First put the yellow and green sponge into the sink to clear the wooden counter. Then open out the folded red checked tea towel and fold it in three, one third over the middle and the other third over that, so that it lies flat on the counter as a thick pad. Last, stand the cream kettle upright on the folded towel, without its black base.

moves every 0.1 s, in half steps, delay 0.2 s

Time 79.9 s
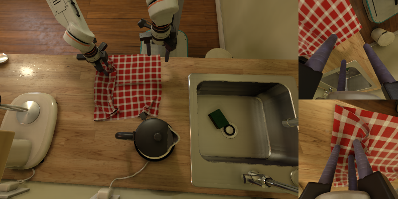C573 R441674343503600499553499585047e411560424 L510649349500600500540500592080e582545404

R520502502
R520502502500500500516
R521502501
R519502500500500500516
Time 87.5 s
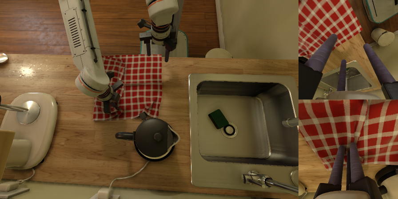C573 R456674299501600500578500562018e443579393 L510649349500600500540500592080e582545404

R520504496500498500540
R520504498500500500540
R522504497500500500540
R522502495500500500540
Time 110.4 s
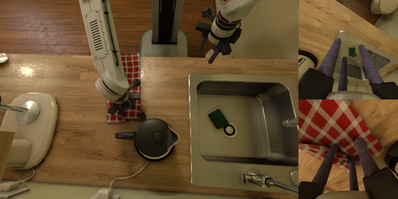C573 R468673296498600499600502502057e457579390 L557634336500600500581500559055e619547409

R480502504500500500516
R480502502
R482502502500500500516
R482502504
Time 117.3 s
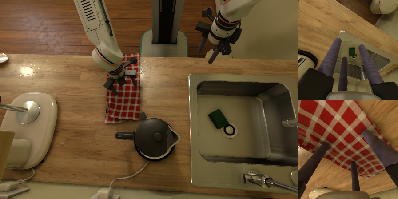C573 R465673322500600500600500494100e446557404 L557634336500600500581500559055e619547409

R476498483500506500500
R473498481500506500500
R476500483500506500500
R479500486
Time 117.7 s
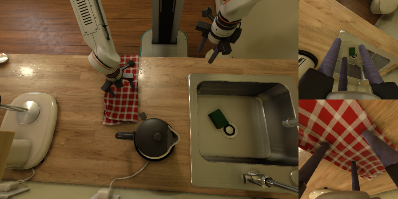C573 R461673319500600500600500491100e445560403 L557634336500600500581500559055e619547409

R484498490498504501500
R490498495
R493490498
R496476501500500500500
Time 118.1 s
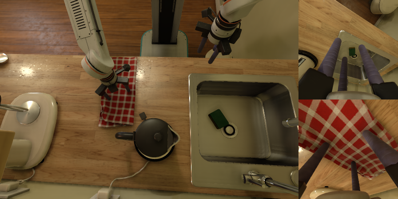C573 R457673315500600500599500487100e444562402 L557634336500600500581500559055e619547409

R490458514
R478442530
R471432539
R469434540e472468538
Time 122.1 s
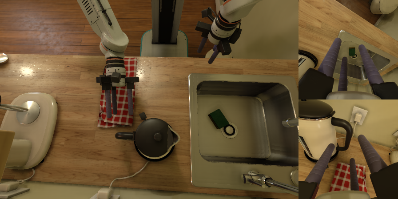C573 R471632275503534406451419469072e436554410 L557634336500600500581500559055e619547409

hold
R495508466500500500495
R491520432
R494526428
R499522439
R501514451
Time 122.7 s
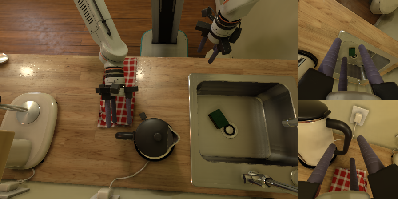C573 R470636263503535406451419469067e440562403 L557634336500600500581500559055e619547409

R502510460
R501508470
R500506479
R501502491
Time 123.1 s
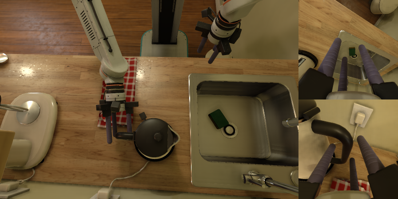C573 R470639253503535406451419469067e444570397 L557634336500600500581500559055e619546409

hold
hold
R499496503498500501460
R499498503500500500460
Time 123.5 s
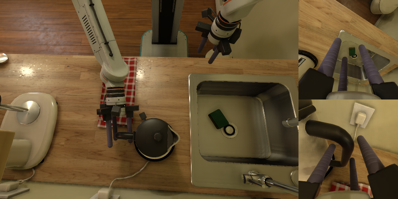C573 R470640252503534406451419469067e445571396 L557634336500600500581500559055e619546409

R499500503500500500460
R501496502500500500460
R501496504499500498462
hold
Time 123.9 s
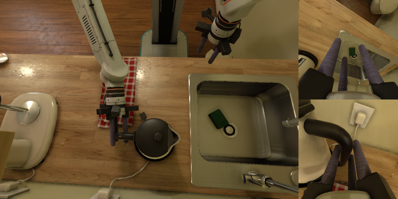C573 R470640252502534406452418469037e445571396 L557634336500600500581500559055e619546409

hold
hold
hold
hold
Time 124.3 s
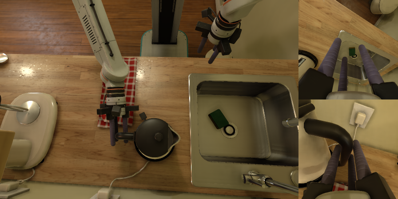C573 R470640252502534406452418469037e445571396 L557634336500600500581500559055e619546409

hold
hold
hold
hold
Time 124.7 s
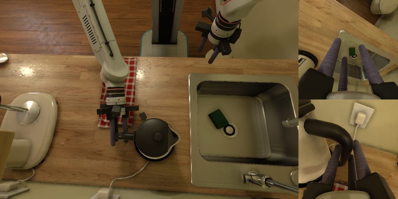C573 R470640252502534406452418469037e445571396 L557634336500600500581500559055e619546409

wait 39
R501494502
R501484502
R501472502
R501460502
R502450506
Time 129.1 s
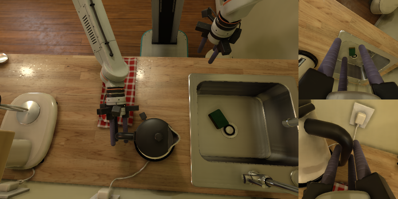C573 R470640252502535406453418468037e446570396 L557635336500600500581500559055e619546409

R504450507
R502456506
R501472504
hold
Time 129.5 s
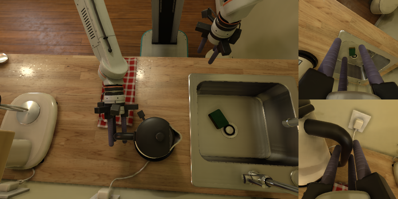C573 R470632252501535406454417469037e448565398 L557634336500600500581500559055e620546409

hold
hold
R502488506
hold
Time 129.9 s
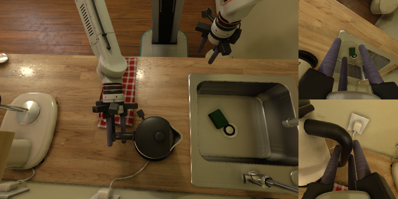C573 R470631251501535406454417469037e449564398 L557635335500600500581500559055e620546409

hold
hold
hold
hold
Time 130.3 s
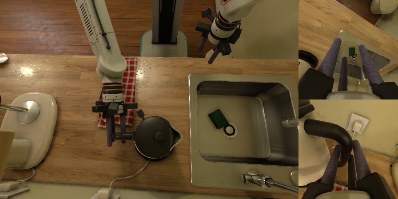C573 R470631251501534406454417469037e449564398 L557634336500600500581500559055e620546409

R501488510
R486474530
R470460550
R459460562
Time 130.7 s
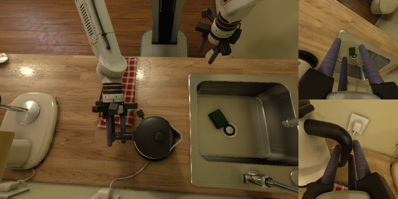C573 R470630252501535406454417469037e447562400 L557635335500600500581500559055e620546409

R457472569e436478544
R457482569
R456488567
R456490567
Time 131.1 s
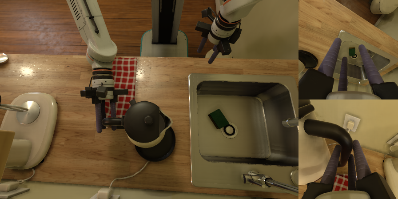C573 R460624266502534406454417469037e434554411 L557634336500600500581500559055e620546409

R457492569
R459492570
R457494569
R457498569
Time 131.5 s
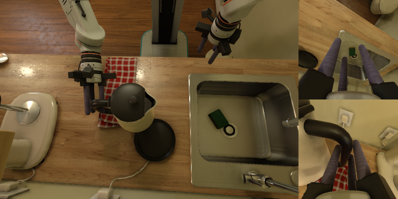C573 R450624280501534406454417469037e421552423 L557635335500600500581500559055e620547409

R457502569
R459506568
R461508567
R460514565
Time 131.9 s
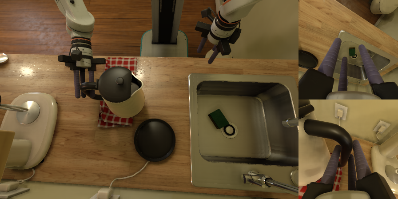C573 R439625294501534406454417469037e409553436 L557634336500600500581500559055e619547409

R461520563
R469526554
R480530542
R490528528e471534514
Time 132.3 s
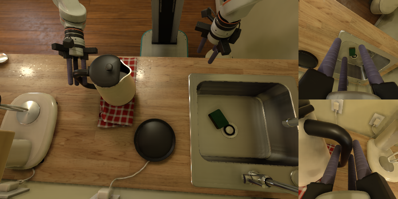C573 R430630307501534406454417469037e398558448 L557634336500600500581500559055e619547409

R499524515
R502526508
R504526505
R504520505
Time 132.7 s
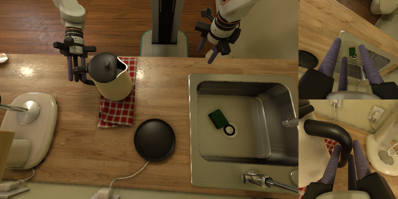C573 R427637312501534406454417469037e394564449 L557634336500600500581500559055e619547409

R504510505
R504506505
R504502505
hold
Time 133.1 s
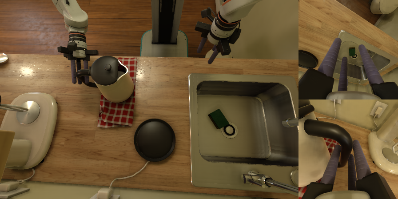C573 R427642312502534406452418470037e391568448 L557634336500600500581500559055e619546409

hold
hold
hold
hold
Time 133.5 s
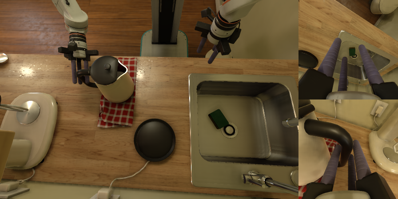C573 R427643312503534406452418469037e391569448 L557634336500600500581500559055e619547409

hold
hold
R503498503
R505500503501500496527
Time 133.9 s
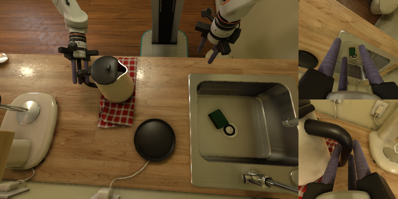C573 R427643312503534406452418469037e391569448 L557634336500600500581500559055e619547409

hold
R503498501
hold
R501498508
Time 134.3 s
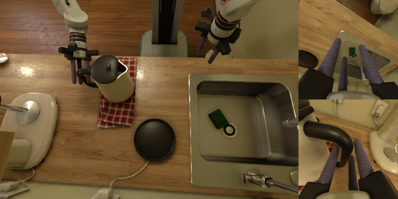C573 R427643312503534406451418469064e391569448 L557634336500600500581500559055e619547409

R502488531
R498478553
R497472564
R497474562e505470549
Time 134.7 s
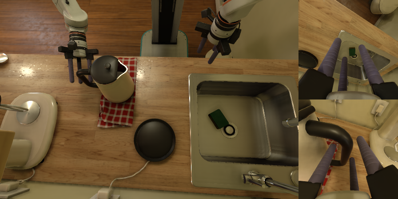C573 R427642316503534406451419469064e389569455 L557635336500600500581500559055e619547409

R497482543e514468529
R497488522e511478513
R496492514501502502500e521468500
R496490514e547436483
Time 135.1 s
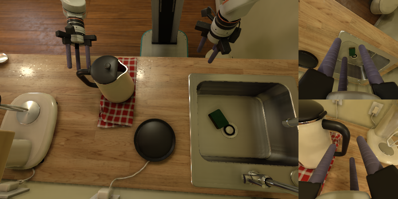C573 R426637327504534406451419469064e390563464 L557634336500600500581500559055e619547409

R498490520e569416473
R500490521e566426477
R500490519e551450483
R495490516e550454486
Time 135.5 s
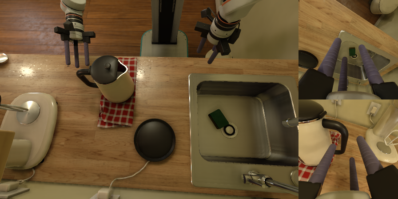C573 R425636330502534406451418469064e402548461 L557634336500600500581500559055e619547409

R492486521e569444480
R492484526e584440479
R490482528e582448480
R492482526e568462482
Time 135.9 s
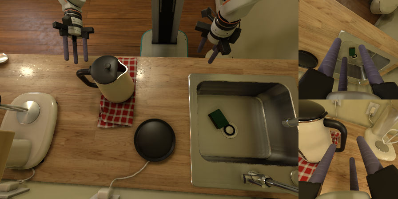C573 R423634334503534406451419469064e416536459 L557634336500600500581500559055e619547409

R496488514500500500500e536480488
Re511496490
hold
hold
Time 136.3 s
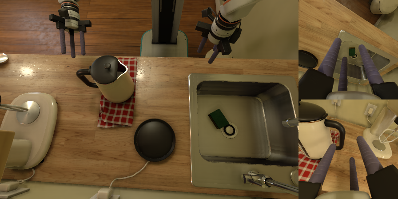C573 R422631338503534406451419469064e426531457 L557634336500600500581500559055e619547409

hold
hold
hold
hold
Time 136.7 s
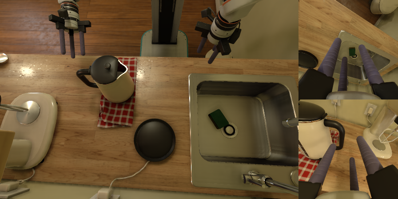C573 R421632338503534406451419469064e426531457 L557634336500600500581500559055e619547409

hold
hold
hold
hold
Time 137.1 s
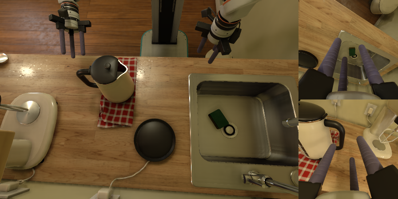C573 R421632338503534406451419469064e426531457 L557634336500600500581500559055e619547409

hold
hold
hold
hold
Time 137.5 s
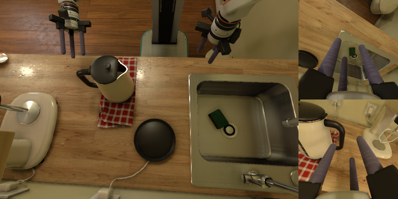C573 R421632338503534406451419469064e426531457 L557634336500600500581500559055e619547409

done
